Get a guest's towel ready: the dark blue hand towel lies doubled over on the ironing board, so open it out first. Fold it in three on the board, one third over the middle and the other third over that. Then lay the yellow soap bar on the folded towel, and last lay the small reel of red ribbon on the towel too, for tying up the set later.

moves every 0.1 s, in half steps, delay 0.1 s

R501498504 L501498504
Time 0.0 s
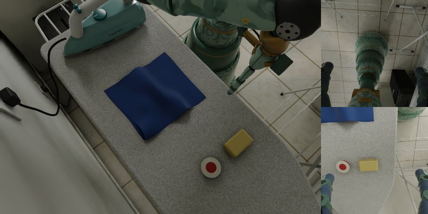C569 R545607306500600500578500563083t500451596i500549597e496581342 L618594354500600500422500437083t500550596i500451597e651561407

R501492504 L501492504
R501478504e506494494 L499480503e502500492
R499462503e506490491 L498464504e504494488
R499452503e506478491 L501452504e501482490
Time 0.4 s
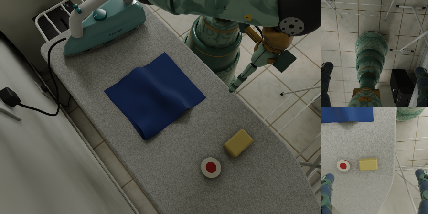C569 R545602306500600500578500563083t500450596i500549597e497580341 L618590354500600500422500437083t500550596i500451597e651560406

R501450504e507474493 L501450504e497476492
R501454504e507474493 L501456504e497476492
R499458503e506472494 L499460503e498476494
R501458502e507472496 L499460503e498476494
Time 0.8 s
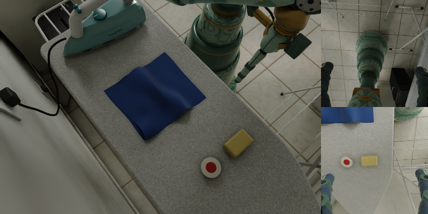C569 R545592306500600500578500563083t500450596i500549597e498574340 L618580354500600500422500437083t500550596i500451597e651554405

R502466503e507476496 L502466503e500478493
R502482503e505486497 L502482503e501490494
Re503498498 Le501502494
hold
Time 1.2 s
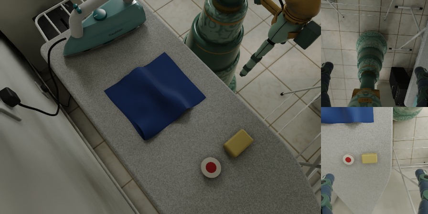C569 R545588306500600500578500563083t500450596i500549597e498570340 L618576354500600500422500437083t500550596i500451597e651551404

hold
hold
hold
hold
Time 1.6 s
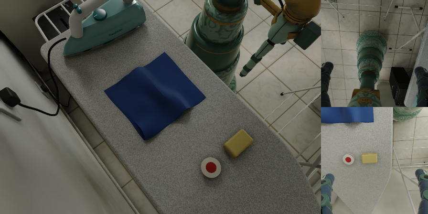C569 R545588306500600500578500563083t500450596i500549597e498571340 L618576354500600500422500437083t500550596i500451597e651552404

R497500502497506499500
R496504501494514499500
R492508498493522497500
R489512495491530497500
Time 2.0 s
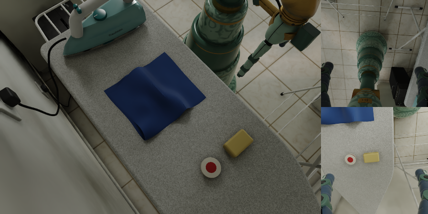C569 R544589305501600497583501555083t500450596i500549597e497571341 L618576354500600500422500437083t500550596i500451597e651551404

R486514493487538494500
R483516492486544493500
R480518492482552490500
R476522489480558487500
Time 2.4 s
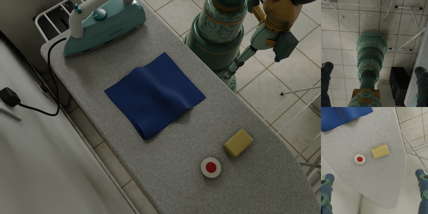C569 R540593302503599485597500525083t500450596i500549597e492571346 L618576354500600500422500437083t500550596i500451597e651551404

R473522491479562483500
R470522494479566478500
R467522493476568475500e466502539
R466522496476570470500
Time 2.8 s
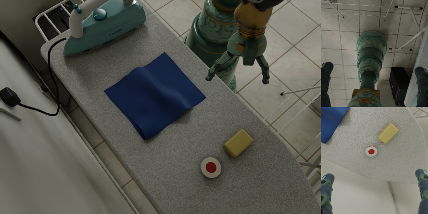C569 R534599299507594467596485477083t500450596i500549597e484571354 L618576354500600500422500437083t500550596i500451597e651552404

R466520499474570464500
R465518501471568459500
R466516506469562453500
R470512513469556449500e471492569
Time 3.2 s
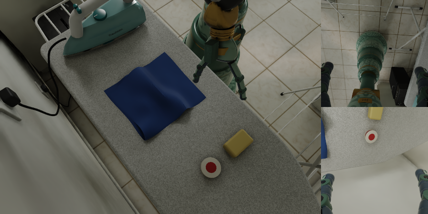C569 R526603298512582443564450441083t500450596i500549597e476570368 L618576354500600500422500437083t500550596i500451597e651552404

R474504519468548444500e478486569
R480498525469538442500e482482571
R488490529468524440500e486478574
R496484534468508444500e491478570
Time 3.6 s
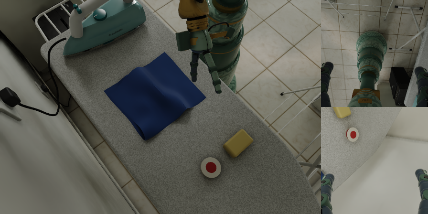C569 R522603302523558422517419445083t500450596i500549597e472566384 L618576354500600500422500437083t500550596i500451597e651552404

R501482535473492455500e498480556
R503488534480480470500e499482546
R499498532486474483500e502486532
R495508532492470496500e502490525
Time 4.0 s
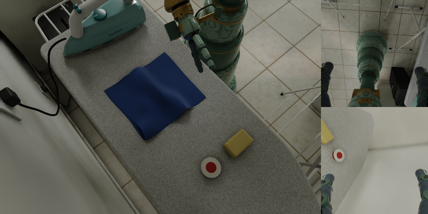C569 R522600309545538419501409459083t500450596i500549597e472562395 L618576354500600500422500437083t500550596i500451597e651552404

R491522534500470507500e502492518
R485534536507470514500e502494513
R480544542515472519500e502494513
R471552547521476522500e502494511
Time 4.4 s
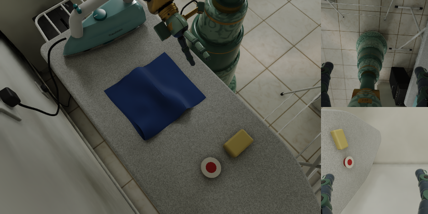C569 R519608317558546433519412456083t500450596i500549597e472561399 L618576354500600500422500437083t500550596i500451597e651552404

R464556550525480524500e502494511
R458556549529484526500e503494508
R452554551531488530500e503494508
R447550551530494531500e503494508
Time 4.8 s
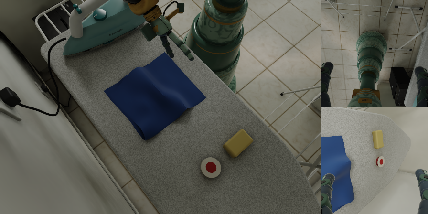C569 R510621328553570452541429442083t500450596i500549597e472560402 L618576354500600500422500437083t500550596i500451597e651552404

R446544550529496529500e502494506
R448538544528498527500e501496502
R451532539524502525500e501496502
R455524534519504521500e502496503
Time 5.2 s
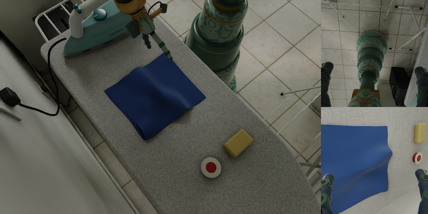C569 R498630337537587469554452431083t500450596i500549597e473559404 L618576354500600500422500437083t500550596i500451597e651552404

R462516530515502519500e502498503
R472510523512502514500e501498502
R481506515508502509500e500496500
R491504508e499500498
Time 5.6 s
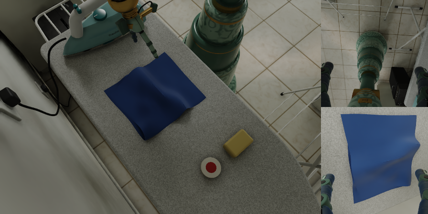C569 R491634342527593477557465426083t500450596i500549597e473558404 L618576354500600500422500437083t500550596i500451597e651552404

R498500504501500502500e499502498
hold
hold
hold
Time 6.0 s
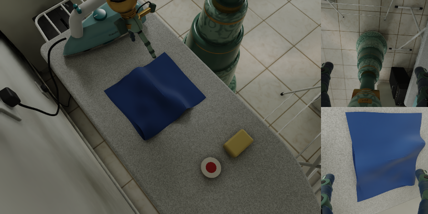C569 R490634342526594477558466426083t500450596i500549597e473559404 L618576354500600500422500437083t500550596i500451597e651552404

hold
R501498504
R502496506
hold
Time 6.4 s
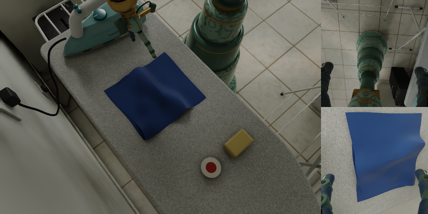C569 R491634342526594477558466426083t500450596i500549597e473558405 L618576354500600500422500437083t500550596i500451597e651552404

hold
hold
R491518504497500499500t500506500i500491500e498506489
R481540503495500496500t500512500i500488500e495514484
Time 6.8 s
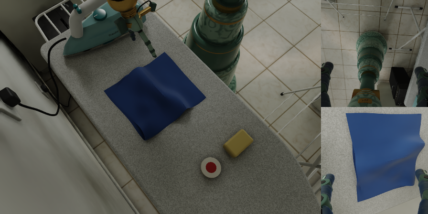C569 R490635342526594476557465426083t500452597i500547597e473559404 L618576354500600500422500437083t500550596i500451597e651552404

R478548503494500494500t500512500i500489500e493520483
R477548501492500496500t500510499i500490499e493526486
R477546501492502496500t500507500i500489500e493532490
R476546504492502496500t500505500i500496500e495536492
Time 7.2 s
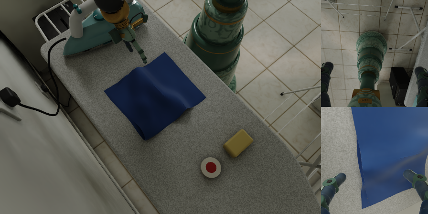C569 R485646342530591472555459427056t500466596i500533597e472564401 L618576354500600500422500437083t500550596i500451597e651552404

R478544503495500496500t500505500i500495500e496542493
R479540502495500496500i500499500e497546499
R485532503t500505500i500483497e500542507
R488524503496500498500t500499500i500498500e501530504
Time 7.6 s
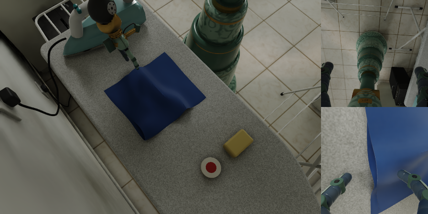C569 R480655342533589468554455429045t500471596i500527597e471574402 L618576354500600500422500437083t500550596i500451597e651552404

Rt500502500i500494499e501516504
R499502503t500501500i500506501
Rt500501500
hold
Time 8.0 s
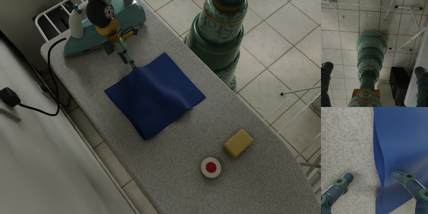C569 R480657342533589468554454429042t500472596i500525597e471576402 L618576354500600500422500437083t500550596i500451597e651552404

hold
R499502503
R499508503
R501510502
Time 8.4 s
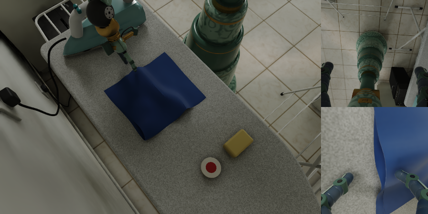C569 R479658342533589467554454429044t500472596i500527597e471577402 L618576354500600500422500437083t500550596i500451597e651552404

R502510503
R502510503
R501496502
hold
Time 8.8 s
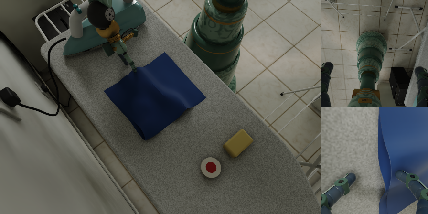C569 R479659342533589468554454429043t500473596i500527597e471577401 L618576354500600500422500437083t500550596i500451597e651552404

hold
hold
hold
Rt500499500
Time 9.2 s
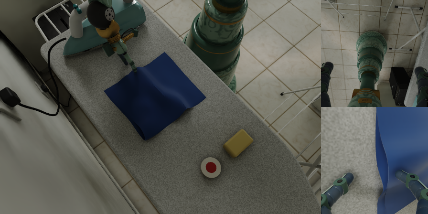C569 R479658342533589468554454429044t500472596i500527597e471577402 L618576354500600500422500437083t500550596i500451597e651552404

R507496500
R519492497
R526492492
R525494486
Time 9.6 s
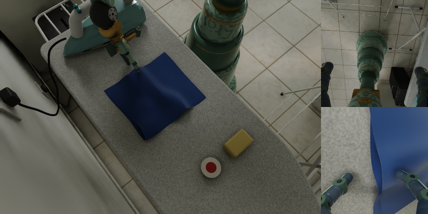C569 R483658341533589468554454429045t500471596i500527597e471575400 L618576354500600500422500437083t500550596i500451597e651552404

R521496481
R522498479
R519498478
R515498476
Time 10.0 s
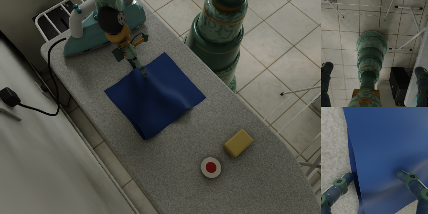C569 R487657336533589468554454429045t500471596i500527597e471573393 L618576354500600500422500437083t500550596i500451597e651552404

R512498475
R509498477e501506480
R506498484
hold
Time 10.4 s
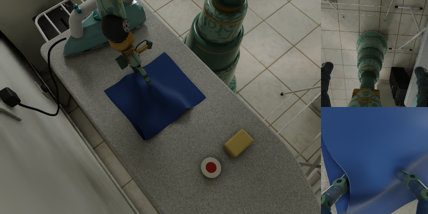C569 R490657330533589468554454429045t500471596i500527597e471574389 L618576354500600500422500437083t500550596i500451597e651552404

hold
R501498502
R501498502
hold
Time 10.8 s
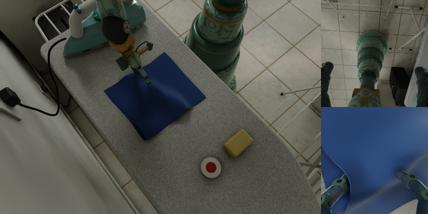C569 R490657330533589468554454429045t500471596i500527597e471574388 L618576354500600500422500437083t500550596i500451597e651552404

hold
R499502503
R499506503
R501506502
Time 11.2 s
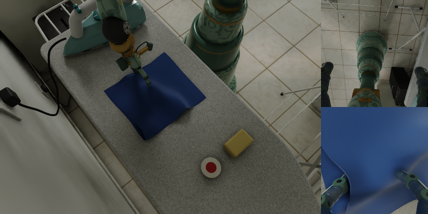C569 R490658330533589468554454429045t500471596i500527597e471574388 L618576354500600500422500437083t500550596i500451597e651552404

R501504504
R495502511
R489502517501500502500
R485502524504500502500
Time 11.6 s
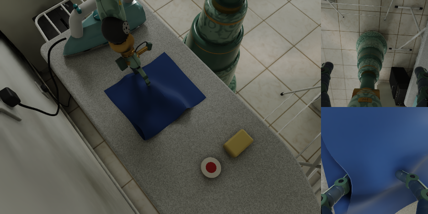C569 R488659332533589468554455429041t500475596i500527597e471574389 L618576353500600500422500437083t500550596i500451597e651552404

R479500530504500502500
R476500533504500502500t500494501
R476500533505500504500
R478500531t500493501
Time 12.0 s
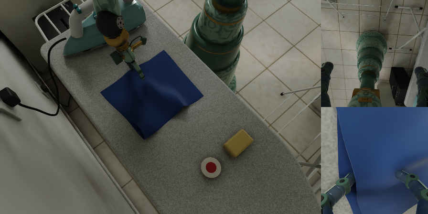C569 R484659338531591471555458428041t500476596i500527597e471573393 L618576354500600500422500437083t500550596i500451597e651552404

R479500530502500503500t500492501
R479500530504500502500t500491500e500502522
R479502530504500502500t500491500e500502519
R483502528502500503500t500491500e501498516
